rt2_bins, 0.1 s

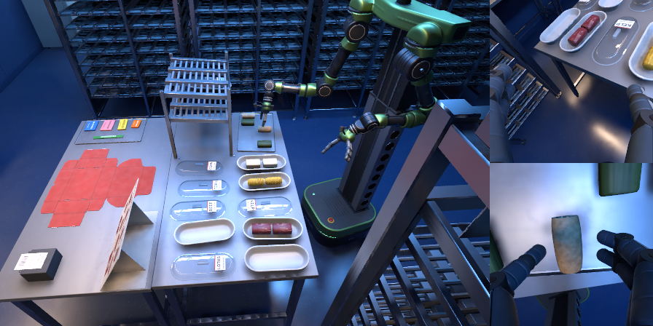R 534 -359 90, 13 -6 -99, -33 -94 2, 58, tips 0 -38 146, 12 37 147, -12 37 146. L 380 250 263, 73 46 -51, 32 -88 -35, 126, tips 0 75 145, 12 -74 147, -12 -74 147. Base. Camera 1173 1176 1289, -23 -68 -69, -95 31 0

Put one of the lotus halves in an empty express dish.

0 128 128 128 128 128 128 137 128 128 128 128 128 128 128 128 128 128 128 128 128 128 128 0 128 128 128 128 128 128 128 128 128 128 128 128
